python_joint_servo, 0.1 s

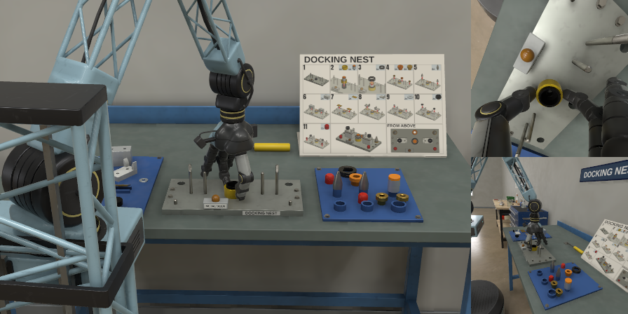R joints 33 27 6 123 -6 31 -58, 535 -245 34, 0 0 -100, 81 58 0, 45, tips 0 -36 175, 30 107 171, 0 33 178, -30 107 171. Torso joints 478. Base. Camera -911 -462 750, 91 13 -40, 14 -99 -1
arm.servo_j([0.570, 0.470, 0.111, 2.143, -0.099, 0.533, -1.010])
arm.gripper.move(0.045)
arm.move_thumb(0.000, -0.036, 0.175)
arm.move_index(0.030, 0.107, 0.171)
arm.move_middle(0.000, 0.033, 0.178)
arm.move_ring(-0.030, 0.107, 0.171)
torso.move(0.478)
base.move(0.000, 0.000, 0.000)

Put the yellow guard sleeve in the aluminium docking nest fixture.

arm.gripper.move(0.055)
arm.move_thumb(0.000, -0.043, 0.175)
arm.move_index(0.030, 0.114, 0.166)
arm.move_middle(0.000, 0.040, 0.178)
arm.move_ring(-0.030, 0.114, 0.166)
